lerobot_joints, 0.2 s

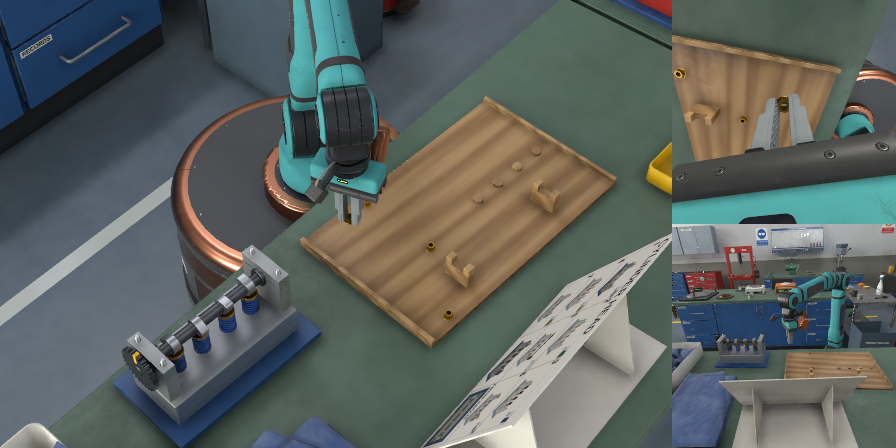R joints 57 -2 98 0 84 -151, 372 -484 146, 0 1 -100, -100 -6 0, 12. Camera 888 -1549 1533, -29 57 -77, 90 43 -2
{"j1.pos": 57.4, "j2.pos": -2.1, "j3.pos": 98.3, "j4.pos": 0.4, "j5.pos": 83.8, "j6.pos": -151.0, "grip.pos": 11}

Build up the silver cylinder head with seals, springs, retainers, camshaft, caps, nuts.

{"j1.pos": 63.5, "j2.pos": 0.5, "j3.pos": 93.1, "j4.pos": -0.3, "j5.pos": 86.2, "j6.pos": -156.2, "grip.pos": 0}
